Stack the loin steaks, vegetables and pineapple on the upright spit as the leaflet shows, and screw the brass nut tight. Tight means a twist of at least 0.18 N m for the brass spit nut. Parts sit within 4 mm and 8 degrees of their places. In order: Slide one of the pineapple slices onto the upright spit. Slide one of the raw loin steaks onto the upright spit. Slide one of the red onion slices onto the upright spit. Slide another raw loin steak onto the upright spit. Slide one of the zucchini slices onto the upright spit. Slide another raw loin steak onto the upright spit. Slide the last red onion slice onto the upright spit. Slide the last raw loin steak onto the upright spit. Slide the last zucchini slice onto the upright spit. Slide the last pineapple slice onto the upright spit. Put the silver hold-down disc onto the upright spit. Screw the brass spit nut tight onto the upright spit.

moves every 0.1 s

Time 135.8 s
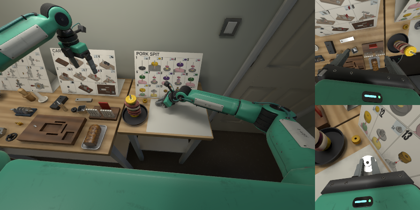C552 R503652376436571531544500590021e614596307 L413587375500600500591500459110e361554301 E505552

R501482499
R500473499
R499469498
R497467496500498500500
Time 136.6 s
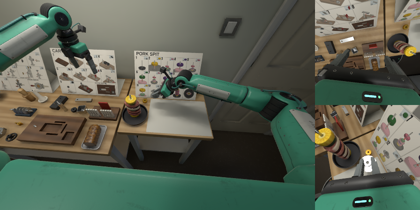C552 R496625371433571523533500594021e614584312 L413587375500600500591500459110e361554301 E505552

R475454481500487500500
R474455481500487501500
R474457481500487501500
R474464482500488500500
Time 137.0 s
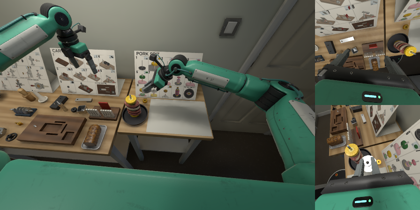C552 R484606363430571510514500599021e608576318 L413587375500600500591500459110e361554301 E505552

R475474482500491500500
R476485483500495501500
R477493484
R478499484
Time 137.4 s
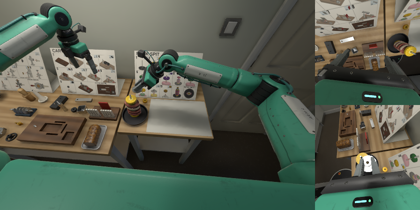C552 R473601356429571505507500600021e600573322 L413587375500600500591500459110e361554301 E505552

R479501485
R484501488
R490501492
R493502494
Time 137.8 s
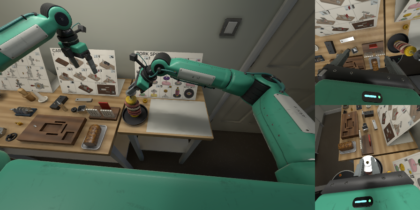C552 R467602352429571505507500600021e595573324 L413587375500600500591500459110e361554301 E505552

R495502495
R498500496
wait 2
R501499499
hold
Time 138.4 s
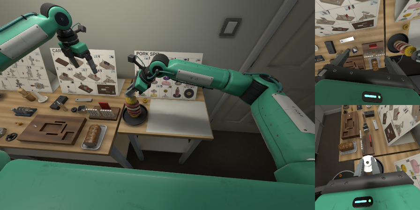C552 R466603352429571505507500600021e594574324 L413587375500600500591500459110e361554301 E505552

R501501498
R502504498
R502505498
R501504498
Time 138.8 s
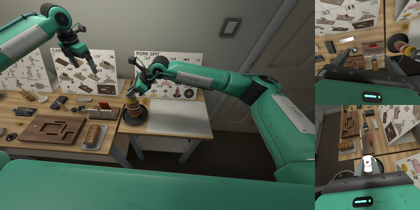C552 R466605351429571505507500600021e594575324 L413587375500600500591500459110e361554301 E505552

R500504499
R500504499
R501504499
R501504499
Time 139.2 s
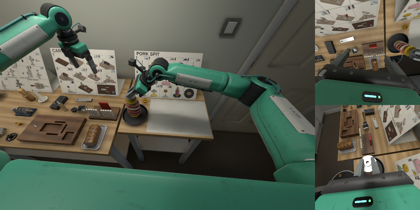C552 R466607351429571505507500600021e594576323 L413587375500600500591500459110e361554301 E505552

hold
hold
hold
R501501498
R501503498e500500500
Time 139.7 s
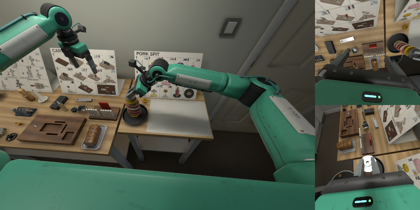C552 R465608351429571505507500600021e594576323 L413587375500600500591500459110e361554301 E505552

R501505498
R501505498
R501505499
R501507499
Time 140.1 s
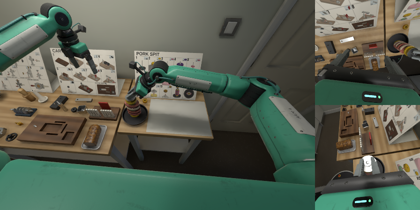C552 R465610351429570505507500600021e594577323 L413587375500600500591500459110e361554301 E505552

R501510499
R501513499
hold
hold
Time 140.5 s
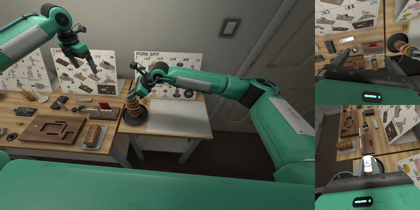C551 R465610352428569506507499600021e594578324 L413587375500600500591500459110e361554302 E505552

R501509499
R502506499
R502502499
R502499499
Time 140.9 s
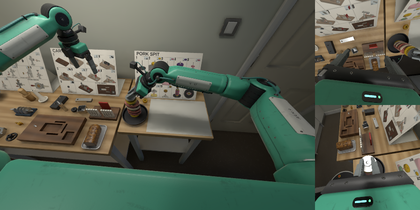C552 R466610352429570505507500600021e594577323 L413588375500600499591500459110e361554301 E505552

hold
R501496498
hold
R501498498
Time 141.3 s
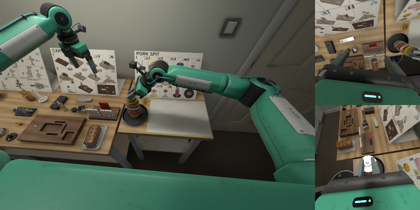C552 R466609351429571505507500600021e594577323 L413587375500600500591500459110e361554301 E505552

hold
R501501499
R502502499
R501503498
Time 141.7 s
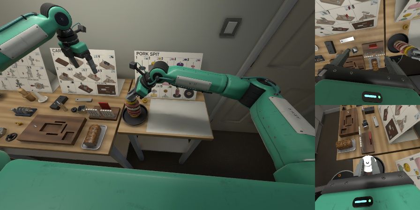C552 R466610351429570505507500600021e594577323 L413587375500600500591500459110e361554301 E505552

R501503498
R501503498
R501502498
hold
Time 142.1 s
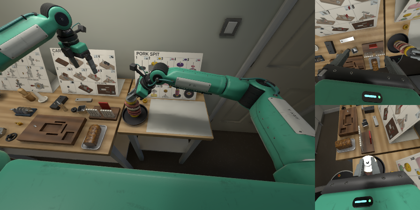C552 R466612351429570505508500600021e594578323 L413587375500600500591500459110e361554301 E505552

hold
hold
R501500498
R501501498500500500522
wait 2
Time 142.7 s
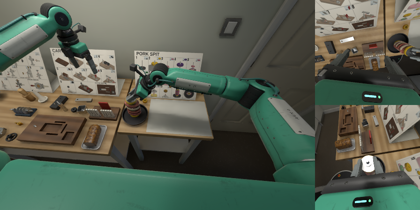C552 R466612351429571505508500600043e594578323 L413587375500600500591500459110e361554301 E505552

R501499499
hold
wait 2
R508494498
R516489498
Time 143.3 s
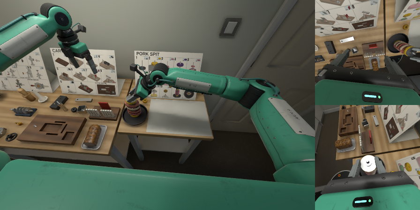C552 R467612351429571505508500600043e595578322 L413587375500600500591500459110e361554301 E505552

R522485498
R524484497500499500500
R521487499501496499500
R515491503503493498500
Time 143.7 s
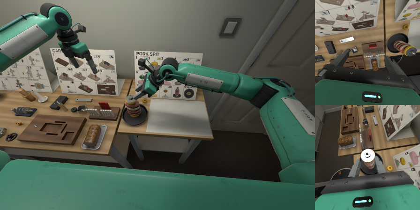C552 R476606351430571504505499600043e603575320 L413587375500600500591500459110e361554301 E505552

R508496504504489497500
R505500504506486496500
R503502504507484495500
R503503504506484495500
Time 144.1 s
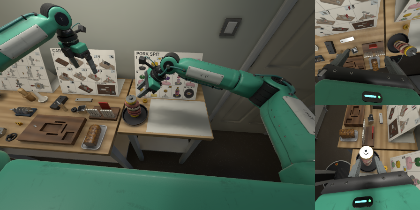C552 R478606353434575497485491599043e601574321 L413587375500600500591500459110e361554301 E505552

R502503505506484495500
R503503506507484495500
R502504506507484495500
R502504506506484495500
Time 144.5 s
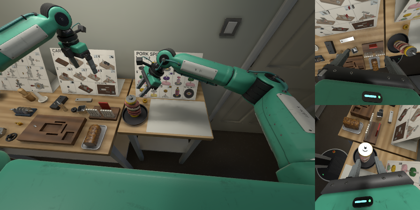C552 R479607356440580490464485592043e596572323 L413587375500600500591500459110e361554301 E505552

R502504506506484495500
R502504507507484496500
R502504507507484496500
R503504507507484495500
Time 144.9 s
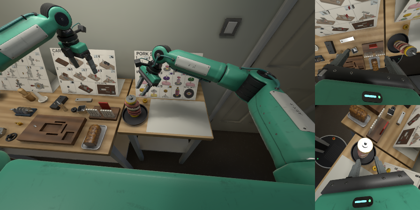C552 R480610359450585483439479577043e589571326 L413587375500600500591500459110e361554301 E505552

R502504506506484495500
R502505506506484495500
R502505506507484495500
R503504507507484495500
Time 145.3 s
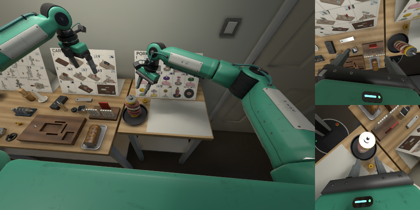C552 R480612362460590481423479560043e583568327 L413587375500600500591500459110e361554301 E505552

R503503508507484495500
R503504508507484496500
R503504507506484496500
R503503507506484495500
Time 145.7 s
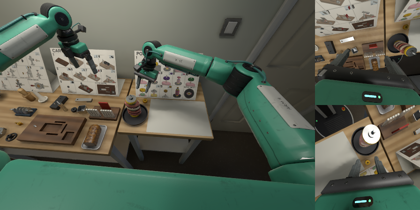C552 R481614366472594481408480534043e576566328 L413587375500600500591500459110e361554301 E505552

R502503507507484495500
R502504507507484495500
R503504508507484495500
R503503509507484495500
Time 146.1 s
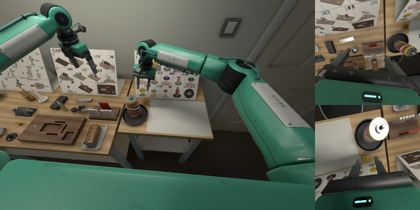C552 R482616370482597485402484512043e571563329 L413587375500600500591500459110e361554301 E505552

R502503508507484495500
R502503508507484496500
R502504507506483496500
R503504507506484495500
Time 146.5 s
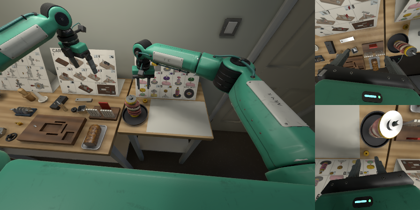C552 R482618374493599492402492483043e566561330 L413587375500600500591500459110e361553301 E505552

R503504506507485495500
R502506505506486496500
R501513505504491498500
R500522504502496499500
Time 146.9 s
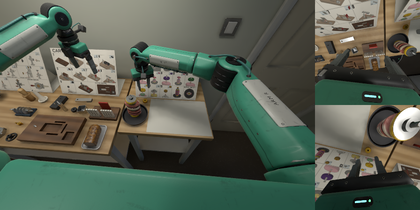C552 R483621377500600499407499464043e563561330 L413587375500600500591500459110e361553301 E505552

R499529502
R498531499
R498531499
R499530499
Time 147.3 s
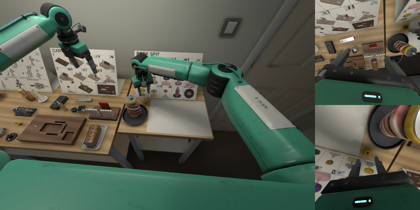C552 R482636378500600500407500463043e560568329 L413587375500600500591500459110e361553301 E505552

R500524499
R501518499
R501509499
R501502498
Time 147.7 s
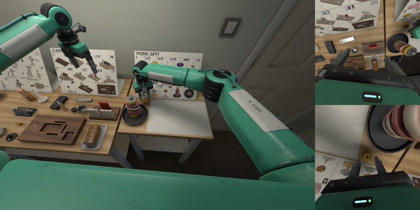C552 R482644378500600500407500463043e559572328 L413587375500600500591500459110e361553301 E505552

hold
hold
R501505499
R501511500
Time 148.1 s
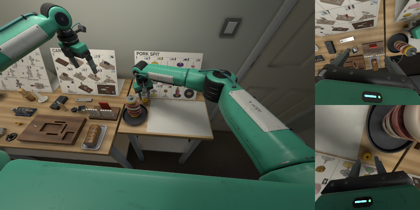C552 R481644378500600500407500463043e559573328 L413587375500600500591500459110e361553301 E505552

R500512500
R500511499
R501510499
R502509499
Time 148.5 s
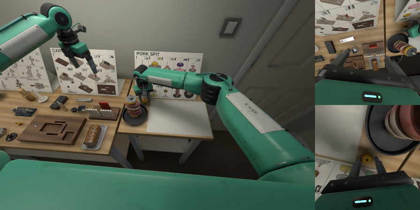C552 R481650379500600500407500463043e557576327 L413587375500600500591500459110e361554301 E505552

R502508499
R501508499
R501505499
hold
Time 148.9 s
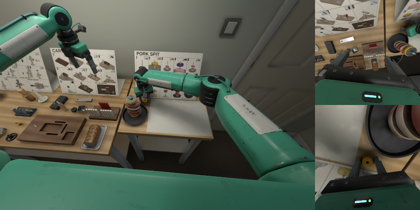C552 R481654379500600500407500463043e556577327 L413587375500600500591500459110e361553301 E505552

hold
hold
R501499498
R501499498500500500493
hold
